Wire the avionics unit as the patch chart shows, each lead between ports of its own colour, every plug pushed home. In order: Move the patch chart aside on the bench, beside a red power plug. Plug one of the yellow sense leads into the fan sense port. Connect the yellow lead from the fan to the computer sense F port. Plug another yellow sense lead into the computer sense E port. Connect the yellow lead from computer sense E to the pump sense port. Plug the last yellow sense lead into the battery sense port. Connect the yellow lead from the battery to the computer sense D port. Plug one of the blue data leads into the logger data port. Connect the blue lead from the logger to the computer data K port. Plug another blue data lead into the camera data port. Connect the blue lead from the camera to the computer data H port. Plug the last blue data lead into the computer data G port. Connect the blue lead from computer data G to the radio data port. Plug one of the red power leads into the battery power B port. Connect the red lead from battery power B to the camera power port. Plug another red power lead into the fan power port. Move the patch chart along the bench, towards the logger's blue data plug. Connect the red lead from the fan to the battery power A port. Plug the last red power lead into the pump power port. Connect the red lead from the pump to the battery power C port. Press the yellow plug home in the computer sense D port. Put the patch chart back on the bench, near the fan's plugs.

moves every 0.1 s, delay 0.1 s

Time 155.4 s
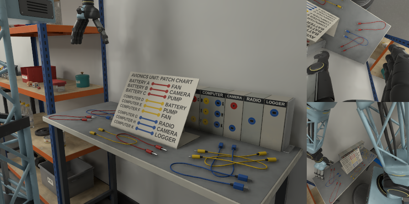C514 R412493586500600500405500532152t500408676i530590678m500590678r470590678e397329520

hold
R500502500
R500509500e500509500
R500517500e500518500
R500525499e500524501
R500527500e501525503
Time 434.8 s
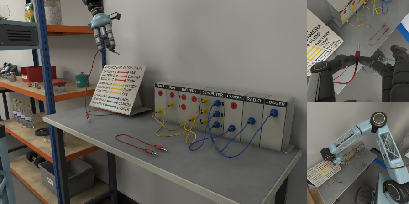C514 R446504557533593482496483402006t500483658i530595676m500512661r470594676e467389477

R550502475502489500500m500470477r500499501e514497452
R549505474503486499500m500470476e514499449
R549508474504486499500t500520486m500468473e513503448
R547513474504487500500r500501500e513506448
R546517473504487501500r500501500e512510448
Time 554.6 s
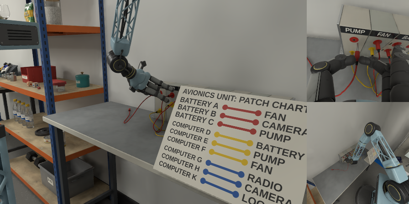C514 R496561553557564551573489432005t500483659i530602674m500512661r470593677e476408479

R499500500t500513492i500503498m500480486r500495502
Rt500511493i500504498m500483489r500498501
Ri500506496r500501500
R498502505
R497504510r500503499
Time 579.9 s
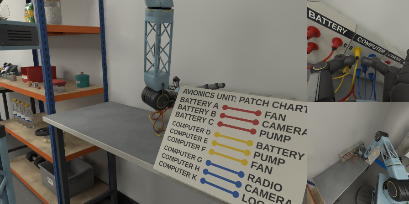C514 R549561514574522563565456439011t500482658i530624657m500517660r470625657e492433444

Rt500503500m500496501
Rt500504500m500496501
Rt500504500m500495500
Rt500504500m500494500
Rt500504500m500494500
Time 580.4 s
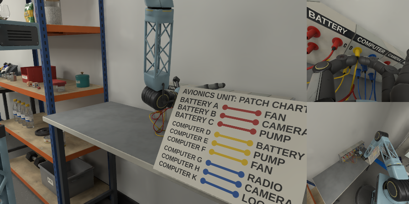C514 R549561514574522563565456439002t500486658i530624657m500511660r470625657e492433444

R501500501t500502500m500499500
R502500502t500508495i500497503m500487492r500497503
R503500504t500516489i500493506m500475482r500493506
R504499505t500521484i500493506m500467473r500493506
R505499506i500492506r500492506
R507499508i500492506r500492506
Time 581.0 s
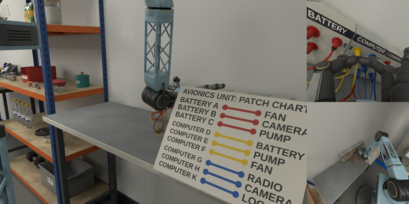C514 R550562514574523563565456439000t500488659i530619662m500510661r470619662e492433444

R508499509i500492506r500492506
R509499510501500499500i500492505r500492505
R509499511i500492505r500492505
R509499510i500492505r500492505
R509499510i500492505r500492505
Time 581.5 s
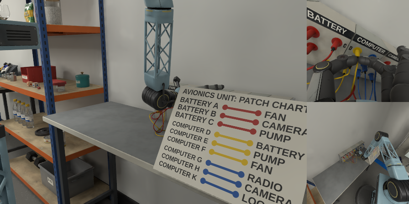C514 R550562514575522563565456438000t500488658i530607670m500510661r470607670e492433444

hold
R508499509
R505499505
R501499501i500500499m500467475
R500500501t500514490i500507496m500476482r500506496
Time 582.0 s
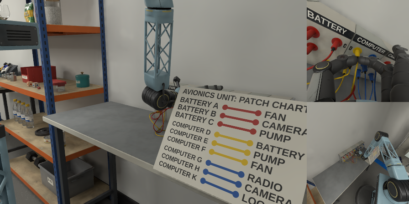C514 R550561514575522563565456438000t500487658i530599675m500510661r470599675e492433444

R500500501t500500497i500518488m500495494r500514491
Rt500490501i500522485m500510499r500522485
Rt500488501i500518487m500513499r500519486
Rt500489501i500510492m500513502r500512490
R500499499t500495500i500504496m500506501
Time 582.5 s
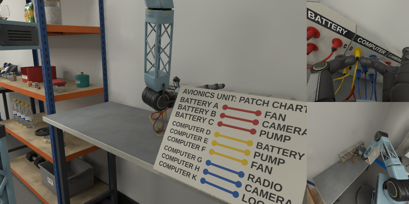C514 R550561515575522563565456438012t500481658i530620661m500516659r470619662e492433444

R500500500t500499499m500501500
R499499500499500501500
R495494496495503504500
R491487490491506508500
R487484488489507510500
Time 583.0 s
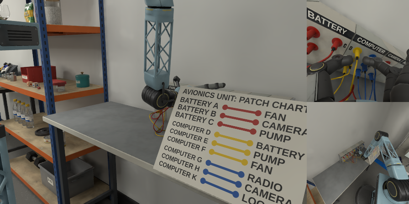C514 R549561513575525561565455438022t500476658i530624657m500521660r470624657e491430445

R486483487489508511500
R487484488488508511500
R488485488489507511500
R492490493493505507500
R496496497
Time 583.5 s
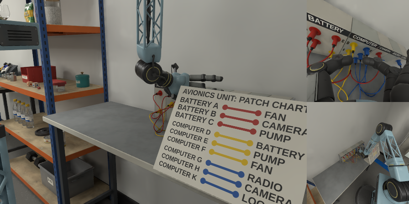C514 R543553507575548545565456439022t500476658i530624657m500521660r470625657e484407450

hold
hold
R499489496498505502500t500498500m500502500
R498480491496510503500t500495500m500505500
R499478486495514504500t500493500m500507500
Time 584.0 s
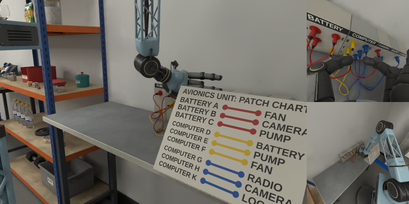C514 R542551505575552540564456437022t500476657i530624657m500522660r470625657e481402452

R501484481494517505500
R505487478494518506500
R506488477494518506500
R506489477494518507500
R506489477495519507500
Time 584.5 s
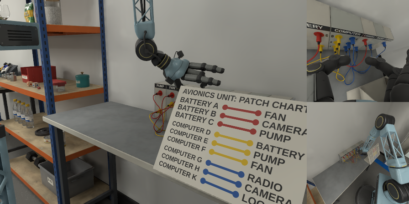C514 R543543495578561514549455425035t500470657i530624657m500528660r470625657e472388461

R507490477495519507500
R507491476495519507500
R507490476495519507500
R507491476496518508500e480492532
R507491478497517507500
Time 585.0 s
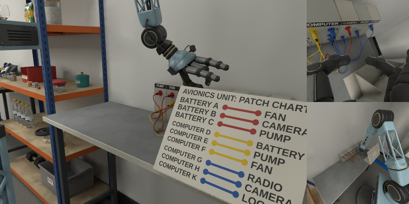C514 R546538482570570486529454416036t500470657i530624657m500529660r470625657e463381472

R507492481497516506500e490498518
R506492481497515506500e499500501
R507493479498515507500e507500486
R508493478498516507500e512501476
R508493476499517508500
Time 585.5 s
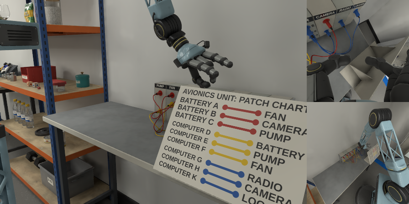C514 R549534471554577466510453412036t500470657i530624657m500529660r470625657e460379476

R508493476499518508500
R508492475499518508500
R508492475500518508500
R508493475500518508500
R508493475501518508500
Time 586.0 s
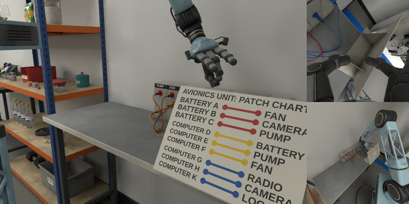C514 R553531459531582451489452413036t500470657i530624657m500529660r470625657e467382463

R509493475501517508500
R509492474501517508500
R508493474502518508500
R508494474502518507500
R509494474502518507500
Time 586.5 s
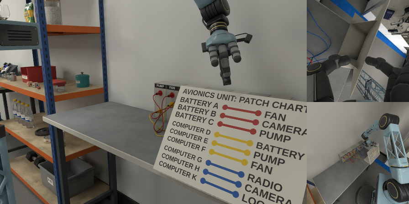C514 R556527446503585448468451418036t500470657i530624657m500529660r470625657e475389451

R509494474503517507500
R508496474504517507500
R507500475504518507500e516528472
R506507481503517506500e517534469
R505512487503515505500e515534473
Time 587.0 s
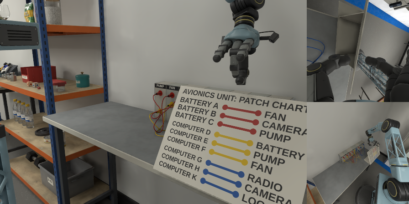C514 R560525434480587455452451427036t500470657i530624657m500529660r470625657e482401438

R502510493502509503500e509522485
hold
hold
hold
R496510495t500501500m500499500
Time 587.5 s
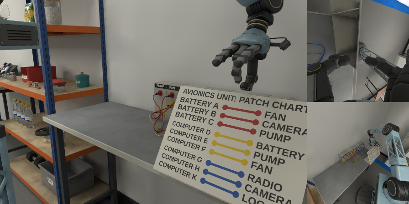C514 R561528429467587463443450435036t500470657i530624657m500529660r470625657e486410431

R492520491
R489524489
R491520491500500500500
R492516492
R494512494
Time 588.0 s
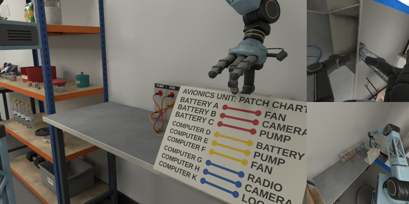C514 R557537426467587463443450435034t500470657i530624657m500528660r470625657e487411429

R497507497
hold
hold
Rt500501500m500499500
R499500500t500504500m500495500
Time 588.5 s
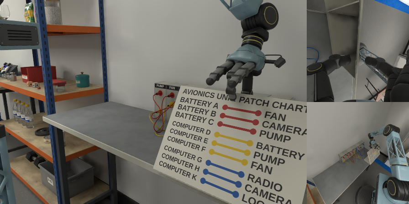C514 R556540424467587463443450435034t500470657i530624657m500528660r470625657e487412428

hold
Rt500504500m500495500
Rt500503500m500495500
Rt500503500m500495500
Rt500503500m500495500
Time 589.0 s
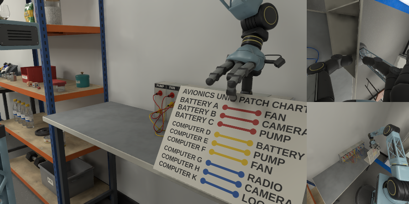C514 R556540424467587463443450435022t500475658i530624657m500521660r470625657e487412428

Rt500504500m500495500
Rt500504500m500495500
Rt500504500m500495500
Rt500504500m500495500
Rt500504500m500495500
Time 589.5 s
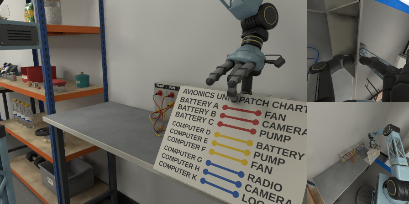C514 R556540424467587463443450435010t500480658i530624657m500513660r470625657e487412428

Rt500505499m500495500
Rt500505499m500496500
Rt500505500m500501500
Rt500504500m500501500
Rt500502498i500499501m500494496r500499501
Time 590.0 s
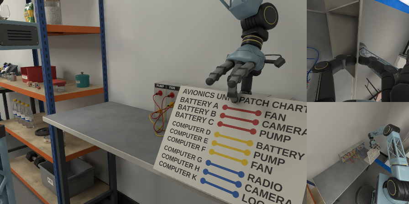C514 R556540424467587463443450435001t500485658i530624657m500509660r470625657e487412428

Rt500509493i500497503m500480488r500496504
Rt500516489i500494505m500471479r500493506
Rt500518487i500492506m500470477r500492506
R500498500t500519487i500492506r500492506
R500495500i500492506r500492506
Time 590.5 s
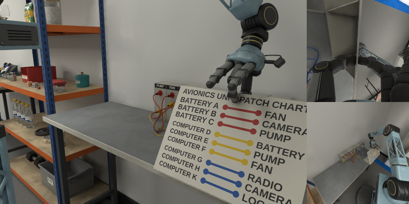C514 R556540424467587463443450435000t500487657i530617662m500507659r470617663e487412428

R500491500i500492505r500492505
R500487500i500492505m500470477r500492505
R500485500i500492505r500492505
R500488500i500493504r500492505
Ri500493504r500492505
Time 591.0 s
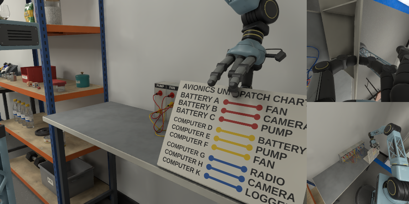C514 R556535424467587463443450435000t500487657i530605670m500507660r470605671e486409427

R499498501i500493504r500492504
hold
R499497499i500494503
R495490493
R490482486
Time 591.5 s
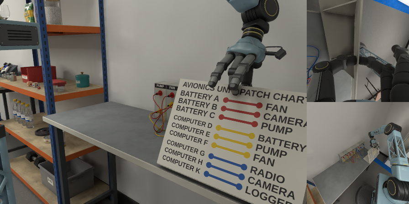C514 R556534424467587463443450435000t500487657i530596675m500507660r470596676e485408427

R483473480
R477470477
R471483477
R465500478
R461513483
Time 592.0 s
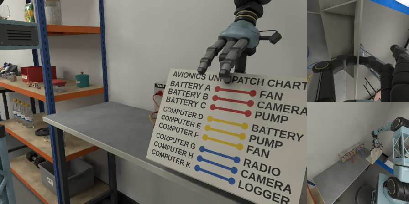C514 R544524413468587463443451435000t500487657i530595676m500507660r470596676e478394421

R459515488
R455512495e488482499
R453505499e486478502
R452500505
R453498510
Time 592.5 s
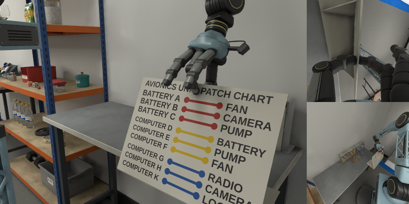C514 R522530409468587463443451435000t500487657i530595676m500507660r470596676e471384418

R455498516
R457499521
R458499525
R460499528500501501500
R463498531
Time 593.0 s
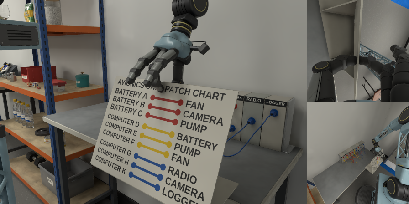C514 R499530419468587463443451435000t500487657i530595676m500507660r470596676e464373422

R466499534
R469499537
R470499539
R473499540
R476499541
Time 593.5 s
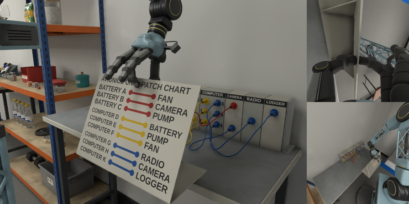C514 R482530438467587463442451435000t500487657i530595676m500507660r470596676e460368431

R479499543
R480499545
R483500545
R485499546500501501500
R489495546
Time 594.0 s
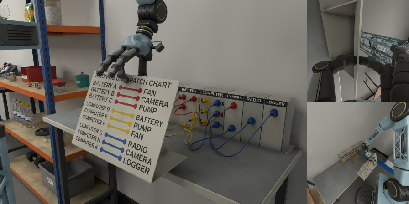C514 R472530460467587463442450435000t500487657i530595676m500507660r470596676e459367443

R491491546
R494485545
R497482543e500501507
R500486543e505506506
R503495543e510513511
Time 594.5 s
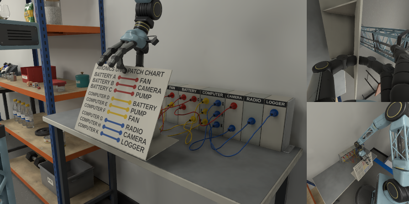C514 R469524484467587463442450436000t500487657i530595676m500507660r470596676e458368453

R506510542e520526511
R508521540e524533513
R510527529e522533516
R509528521
R506527515
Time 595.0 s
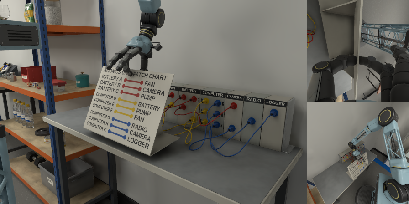C514 R473532502466586463442450436000t500487657i530595676m500507660r470596676e467380460

R505524511
R509514512
R513505515
R517501519
R518501520501500499500
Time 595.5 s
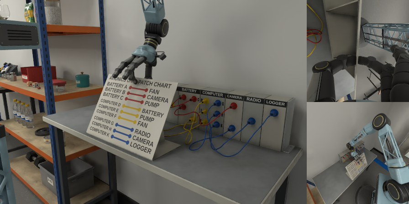C514 R477540510465586462442449436000t500487657i530595676m500507660r470596676e472391466

R519501521
R519500521e507516504
R519500522e511520499
R520501521e509519502
R520500521e505515508
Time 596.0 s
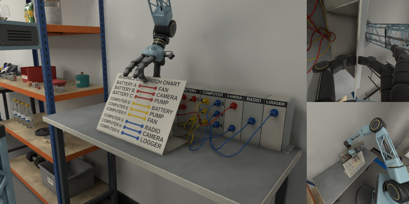C514 R487540521465586463442449436000t500487657i530595676m500507660r470596676e476400469

R518500521
R516500519
R514500515
R508500509
hold
